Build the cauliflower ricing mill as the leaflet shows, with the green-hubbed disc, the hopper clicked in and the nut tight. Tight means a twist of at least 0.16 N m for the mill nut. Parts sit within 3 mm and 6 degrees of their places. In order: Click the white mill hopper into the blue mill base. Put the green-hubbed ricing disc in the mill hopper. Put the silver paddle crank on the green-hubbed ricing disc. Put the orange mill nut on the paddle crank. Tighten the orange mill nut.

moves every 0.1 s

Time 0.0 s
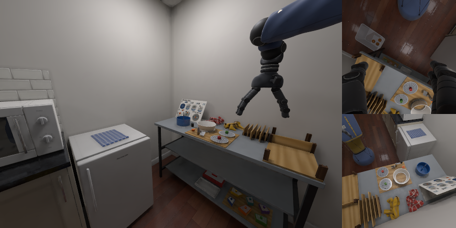C514 R605530377500600500405500532152t500408677i515590678m485590678e615452266 E519514

R498499499
B502501498
B507505494
B515510489
B523515483
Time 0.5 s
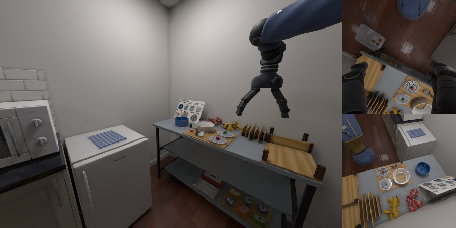C514 R605530378500600500405500532152t500408677i515590678m485590678e615452266 E519514

B530519477
B537523471
B543527467
B548530462
B551532460
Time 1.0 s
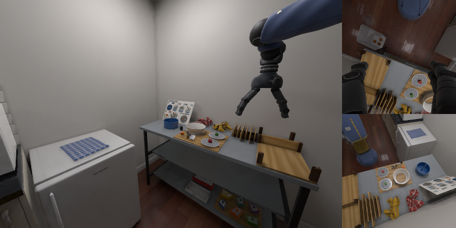C514 R605530377500600500405500532152t500408677i515590678m485590678e615452265 E519514

B556534458
R499498499 B558536456
B558536456
B558536455
B556535456
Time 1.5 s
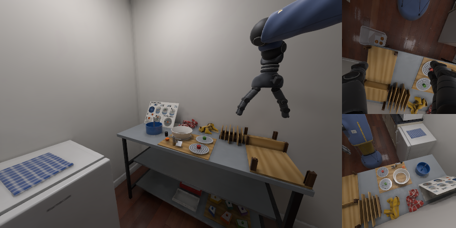C514 R606530377500600500405500532152t500408677i515590678m485590678e616452264 E519514

B553533459
B550531462
B546528465
B540525469
B533521475
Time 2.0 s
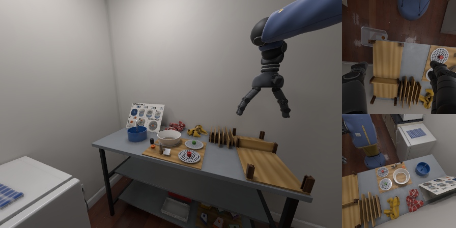C514 R606530377499600500405500532152t500408677i515590678m485590678e616452265 E519514

B526517480
B519512486
B511507491
B505504497
B505505500
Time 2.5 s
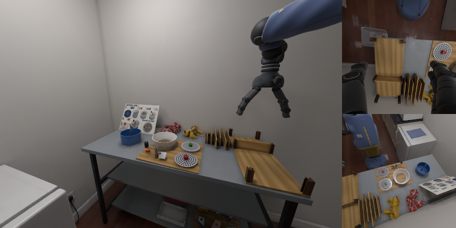C514 R605530377499600500405499532152t500408677i515590678m485590678e616452265 E519514

B511511500
B518519500
B525526500
B531532500
B537537500
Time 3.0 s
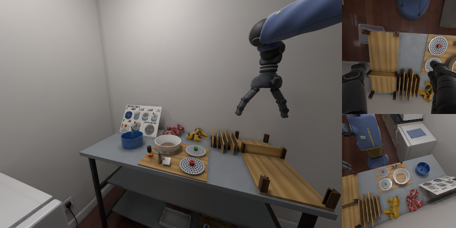C514 R605530378500600500405500532152t500408677i515590678m485590678e615452267 E519514

B541542500
B545546500
B548549500
B550551500
B550551500
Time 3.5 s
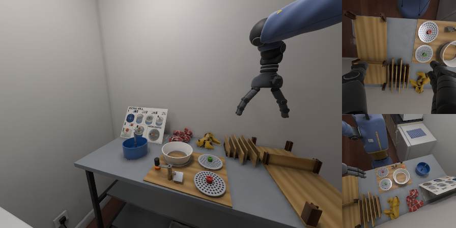C514 R605530377500600500405500532152t500408677i515590678m485590678e617452263 E519514

B550551500
B548549500
B546547500
B541542501
B537538500
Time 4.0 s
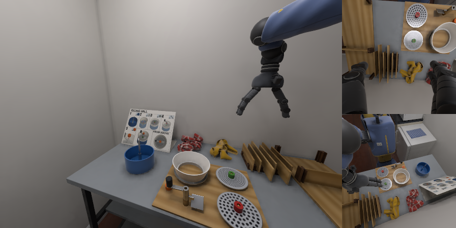C514 R606530377500600500405500532152t500408677i515590678m485590678e617451263 E519514

B531532500
B525526500
B519519500
B512512500
hold
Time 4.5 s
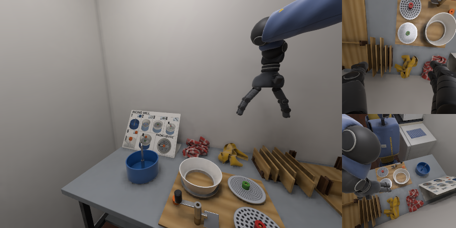C514 R606530376500600500405500532152t500408677i515590678m485590678e616451264 E519514

hold
hold
E498510
E494534
E490562
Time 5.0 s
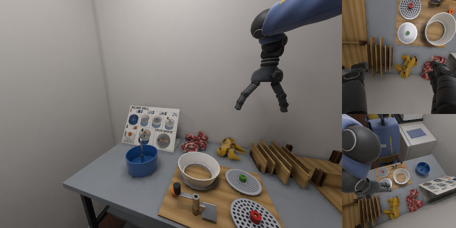C518 R603528378500600500405500531152t500408677i515590678m485590678e615450267 E518518

E487579
E488574
E492550
hold
hold
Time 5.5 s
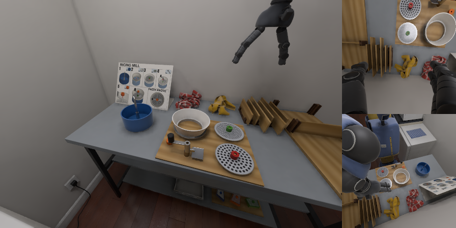C535 R596521385500600500403500526152t500408677i515590678m485590678e613442274 E515534

hold
hold
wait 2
B500501502
B497501512
B492501528
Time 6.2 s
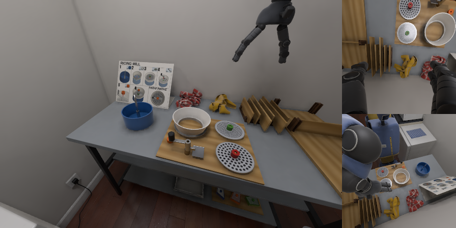C535 R596520385499600500403499526152t500408677i515590678m485590678e612442275 E515535

B487501545
B484501557
B482501562
B482502560
B485502551
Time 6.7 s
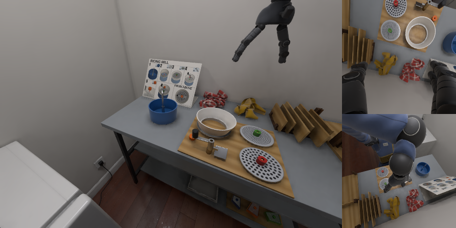C535 R596520385500600500403500526152t500408677i515590678m485590678e612442275 E515535

B490501535
B496500517
hold
hold
hold
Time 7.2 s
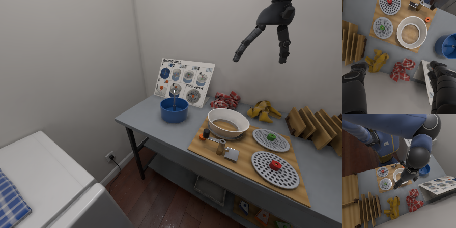C535 R596521385500600500403500526152t500408677i515590678m485590678e612442275 E515535

hold
hold
hold
hold
R493506493e503499495
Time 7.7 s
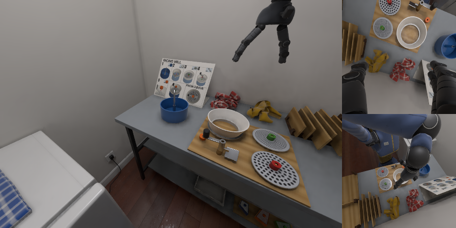C535 R596520385500600500403500526152t500408677i515590678m485590678e613442275 E515535

R486514486e507498488
R480521478
R476525474
R475530471e530511489
R473532470
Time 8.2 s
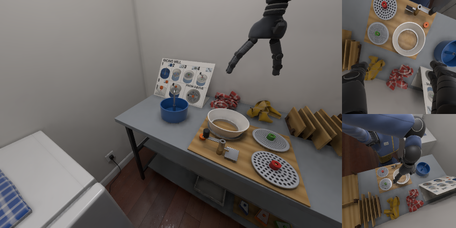C535 R586532374500600500403500526152t500408677i515590678m485590678e621443268 E515535

R471532469
R470532470
R472530472e520513498
R474527475
R479523478
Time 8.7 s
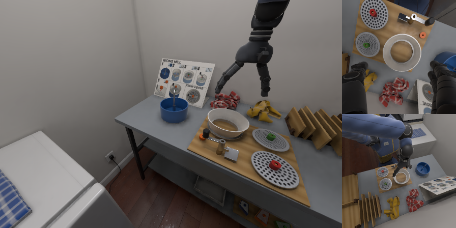C535 R573548361501600501403500526152t500408677i515590678m485590678e631449266 E515535

R484518483
R491509489
hold
R498499499
hold
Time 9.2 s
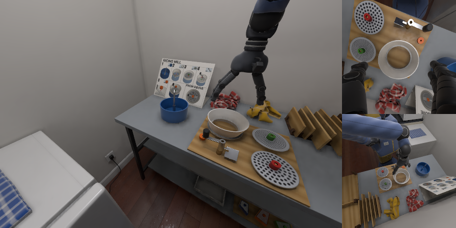C535 R568554355500600500403500526152t500408677i515590678m485590678e634451267 E515535

hold
hold
R498498499
R497497499
hold
hold
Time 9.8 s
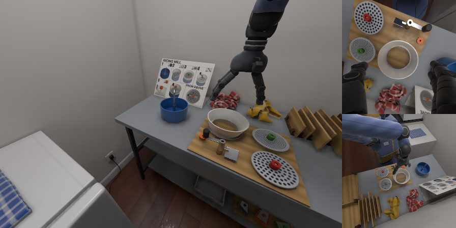C535 R568554355500600500403500526152t500408677i515590678m485590678e634451267 E515535

hold
Rt500499499i500502499m500502499
Rt500492496i500508496m500508496
Rt500482489i500518490m500518490
Rt500476483i500523486m500523486
Rt500480483i500521485m500521485
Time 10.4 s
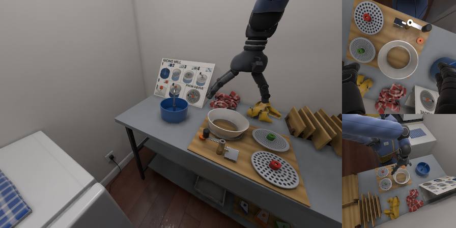C535 R568554355500600500403500526152t500389664i515609668m485609668e634451267 E515535

Rt500488489
hold
Ri500503498m500503498
hold
R499504501
R501513503e504506506
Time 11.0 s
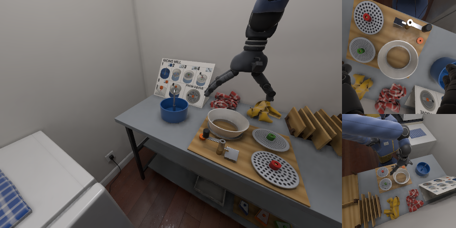C535 R568554355500600500403500526152t500381656i515619660m485619660e634451267 E515535

R502523506
R504530508501499500500
R504535508e509517516
R503536507
R501533506
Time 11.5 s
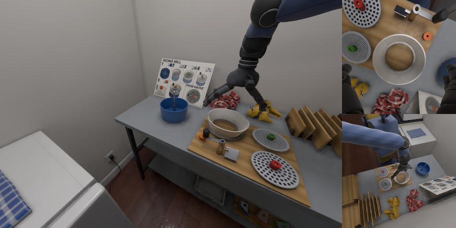C535 R570571359500600500403500525152t500381656i515619660m485619660e637458275 E515535

R501528505
R501520503e504510510
R500509500
R498501499
hold
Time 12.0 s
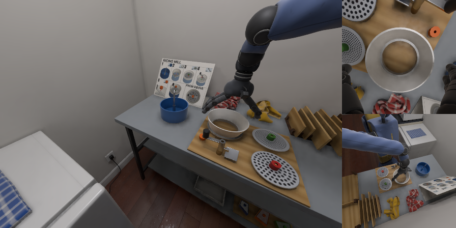C535 R571580361500600501403499525152t500381656i515619660m485619660e639462279 E515535

hold
R499508500
R499517500
R499522499
R498519499
